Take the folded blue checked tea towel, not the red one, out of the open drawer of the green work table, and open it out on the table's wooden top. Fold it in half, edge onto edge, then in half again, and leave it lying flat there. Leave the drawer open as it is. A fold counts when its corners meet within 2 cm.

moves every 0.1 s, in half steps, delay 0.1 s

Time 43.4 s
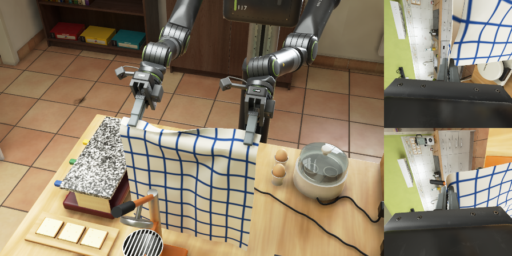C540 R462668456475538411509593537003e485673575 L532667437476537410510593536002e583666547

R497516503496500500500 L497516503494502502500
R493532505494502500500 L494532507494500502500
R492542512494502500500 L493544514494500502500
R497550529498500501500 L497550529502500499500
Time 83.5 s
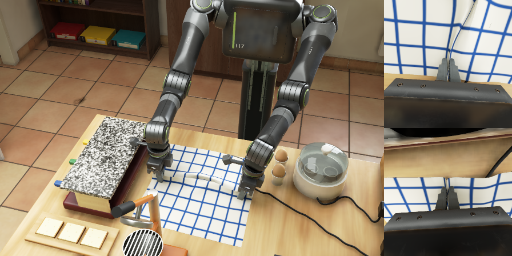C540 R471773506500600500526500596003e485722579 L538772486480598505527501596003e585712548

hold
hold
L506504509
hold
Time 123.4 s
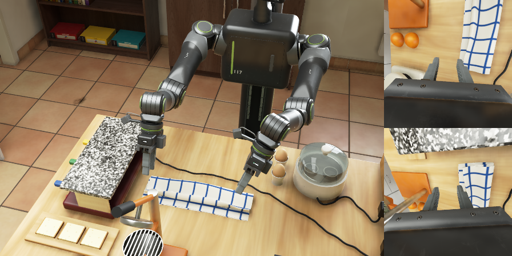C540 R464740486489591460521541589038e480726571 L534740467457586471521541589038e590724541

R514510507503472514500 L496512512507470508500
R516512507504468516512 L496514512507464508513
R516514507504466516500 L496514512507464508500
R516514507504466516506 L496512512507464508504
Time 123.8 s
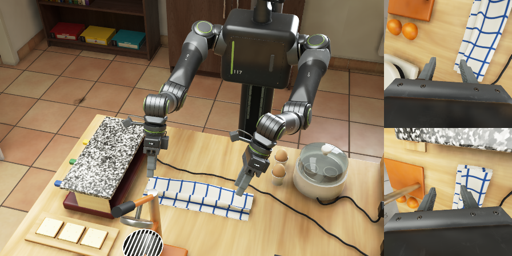C540 R467743486489591460497540592052e482731572 L532743468461585466497536593051e588731543

R516512507504466516500 L496512512507464508500
R516512507504466516505 L497514514509466507505
R516512507503468514500 L497514514509466507500
R516512507501468514506 L496514512507464508505
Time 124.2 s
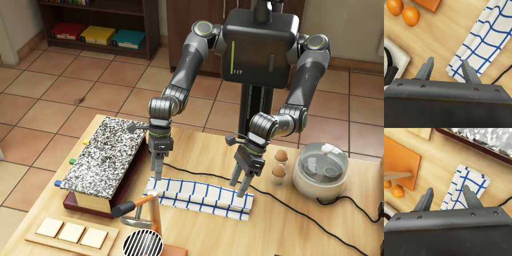C540 R470746487489591460469535588063e483735572 L531746470466585461470529591060e585736545

R516514509502466516500 L496514512507464508500
R516514507504466516506 L497514514507464508504
R516512507504468516500 L497514514507464508500
R516512507504468516505 L499514513507466508505
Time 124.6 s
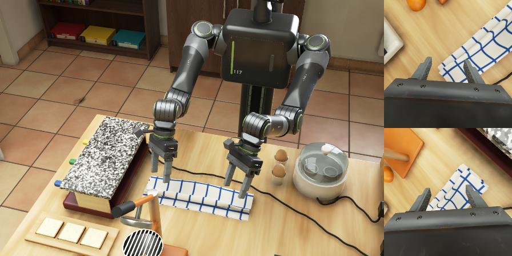C540 R473750488488590459443528578075e485739573 L530749473472586457444521580069e582739548

R516512507504466516500 L497514514507466508500
R516514507504466516506 L497514514509464507505
R516514507504468516500 L497514514509464507500
R516512507503468514506 L496512512507466508505
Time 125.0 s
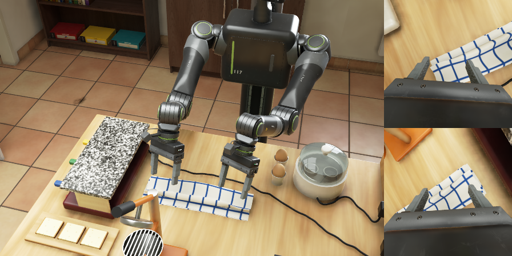C540 R476753489488590459423518561086e487743574 L529753475479587456423513563079e579741551

R516512507503466514500 L499514513507466508500
R516512507504466516505 L497514514507464508504
R515512505504468516500 L497514514507464508500
R515516505503472514500 L499516513507470508500
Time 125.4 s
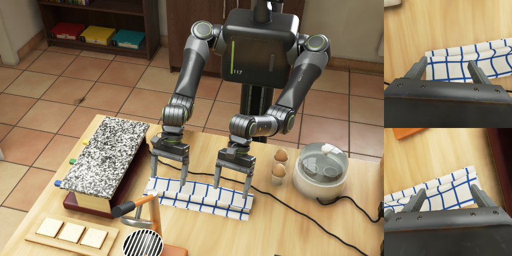C540 R479756490488590458408506539097e489747575 L528756477485589456409505540088e576742553

R512524508502480510500 L501524513507478506500
R507532508500488506500 L502532510503488503500
R506538509 L502538510
R505536507500500500503 L503538507500500500503
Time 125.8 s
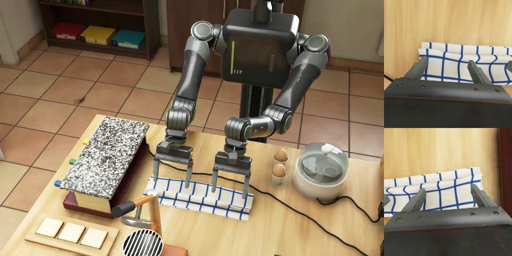C540 R481761491488590458404500527097e490751576 L527761479488590458404500527088e576744554

R503530501 L503532501
R500520496 L500520496
R498508490 L499508492
R497500486 L499500487
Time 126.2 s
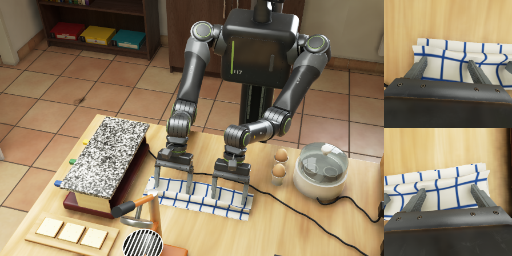C540 R481769490488590458404500527099e491754578 L527769479488590458404500527091e576747555

R497498486 L499498487
R497498486 L499498487
R497498486 L499498487
R497498486 L499498486
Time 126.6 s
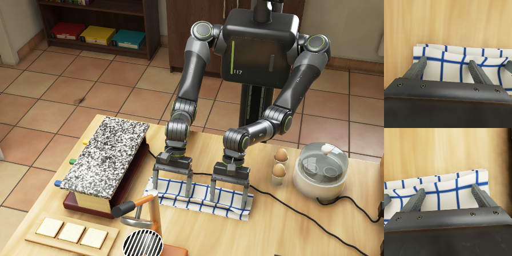C540 R480769487488590458404500527100e491751576 L526769476488590458404500527091e576743554

R497498486 L499500487
R497500488 L498500490
R500500489 L499500492
R501500491 L499500492
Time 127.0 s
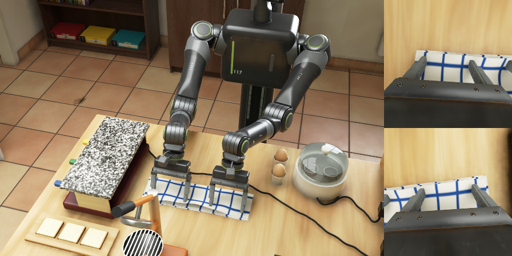C540 R479769483488590458404500527100e491747574 L525770472488590458404500527091e575737552

R499500492 L499500492
R499500492 L500500494
R500500494 L502500495
R501500497 L504500499
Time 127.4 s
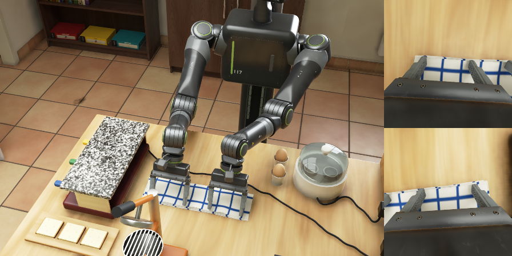C540 R478770480488590458404500527100e491744573 L524770469488590458404500527091e575732551

L503498503498500501497
L504498505
hold
R501498504
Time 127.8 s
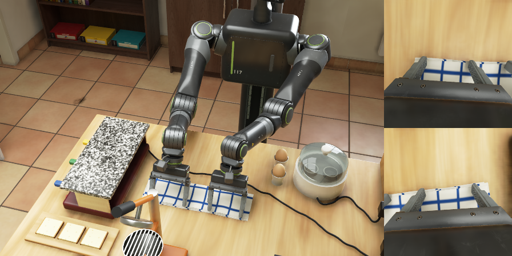C540 R478770480488590458404500527100e491744573 L524770469488590457404500527088e575732551

hold
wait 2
R501498504 L504500505500500500503
R501500502
R501502502
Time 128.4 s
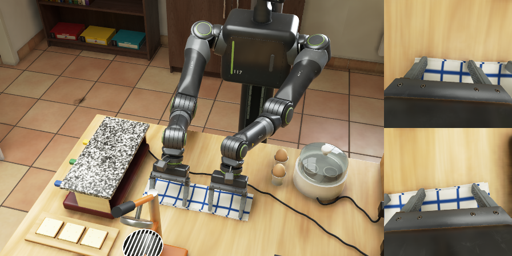C540 R478770480488590458404500527100e491744573 L524770468488590457404500527088e575732551

L504500505
hold
L505500507500498500497
hold
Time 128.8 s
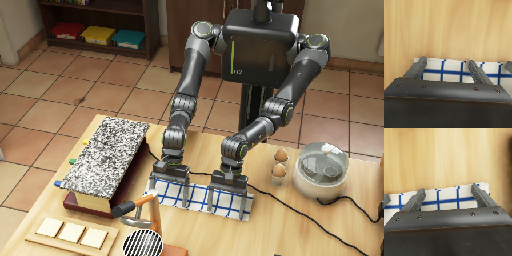C540 R478771480488590458404500527100e491744573 L524770468489590457403500526090e574732551

L504498505
R501492504 L504494505
R501486504 L504488505
R501478504 L504478505
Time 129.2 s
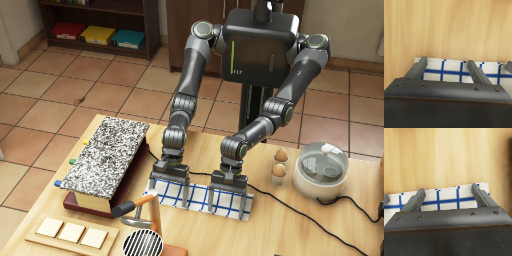C540 R478769480488590458404500527100e491743573 L524770468489590458403500526087e574731550

R501472504 L504470505
R500466504 L505464507
R497458508 L507456506501500502503
R489440511 L512440504
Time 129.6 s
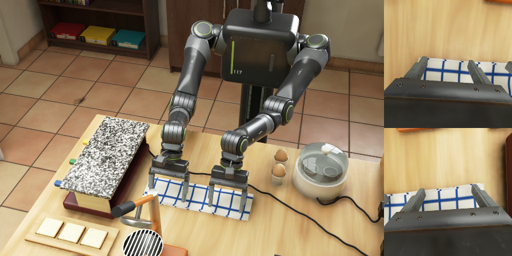C540 R478764480488590458404500527100e490741572 L524764468489590457403500526087e574729550

R484422513 L519424503
R484416515 L519416503
R482416514 L519418503
R484424513500498500500 L517426504
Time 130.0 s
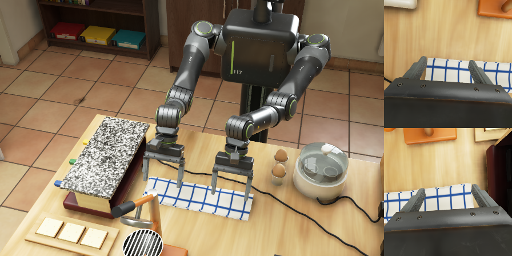C540 R473745482488590458404500527100e486730570 L528745468488590458403499526090e576720547

R487438511 L516438502
R495464509500500500500 L510464503
L506488504
hold
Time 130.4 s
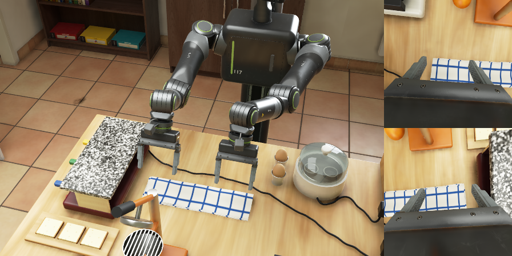C540 R471737484489590458403500526100e484725570 L529737468488590458403500526090e577714547

hold
L505498507
hold
hold
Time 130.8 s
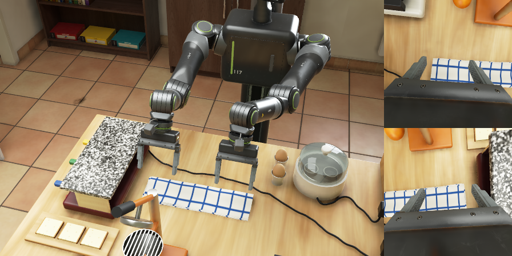C540 R471737484489590458404500526100e484725570 L529737468488590458403500526090e577714546

hold
hold
hold
hold
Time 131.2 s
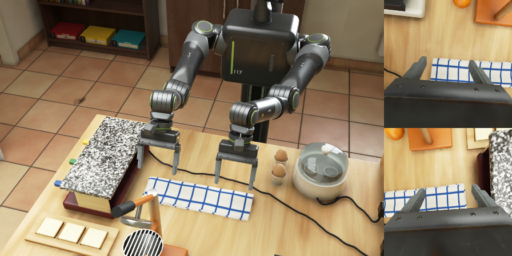C540 R471737483489590458404500526100e484725570 L529737468488590458403500526090e577714546

hold
hold
hold
hold
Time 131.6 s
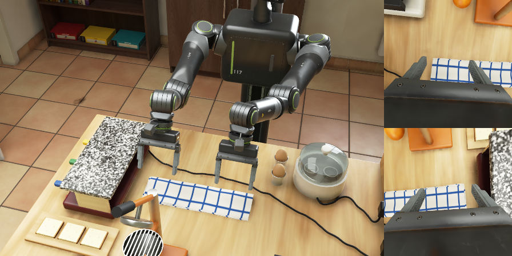C540 R471737484489590458404500526100e485725570 L529737468488590458403500526090e577714546

done
